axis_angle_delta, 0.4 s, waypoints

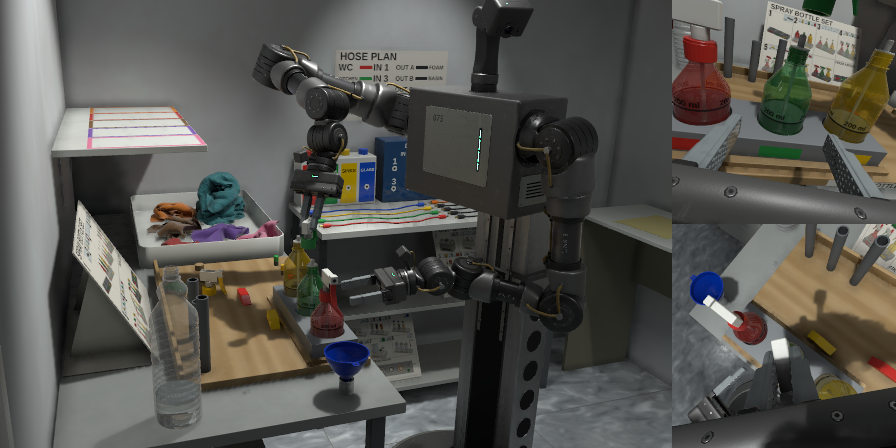R 496 -87 267, 42 28 -86, 55 -84 0, 14. L 409 -36 98, 90 -41 -14, -42 -91 0, 88. Base. Camera 1287 1106 695, -56 -77 -29, -81 58 2

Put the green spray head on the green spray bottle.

right position: -0.4 1.2 -1.5; rotation: 0.06 0.06 1.00 2.3; gripper: 0.0
left position: 0.0 0.0 0.0
base: 0.0 0.0 0.0
